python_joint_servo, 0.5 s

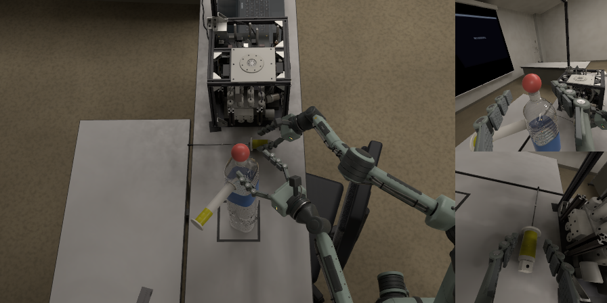R joints 103 27 130 65 112 57 73, 643 -671 53, 73 -3 -68, -4 -100 0, 56. L joints 111 -4 -87 68 -133 29 -119, 675 -331 499, 66 -75 -9, -75 -66 0, 84. Torso joints 281. Camera 675 379 1854, 5 -49 -87, -100 -2 -4
right.servo_j([1.800, 0.463, 2.261, 1.132, 1.949, 1.000, 1.280])
right.gripper.move(0.056)
left.servo_j([1.929, -0.074, -1.516, 1.183, -2.325, 0.504, -2.079])
left.gripper.move(0.084)
torso.move(0.281)

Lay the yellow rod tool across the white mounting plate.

right.servo_j([1.698, 0.455, 2.246, 1.069, 2.032, 1.015, 1.302])
right.gripper.move(0.015)
left.servo_j([2.076, 0.138, -1.490, 1.473, -2.057, 0.665, -2.156])
left.gripper.move(0.085)
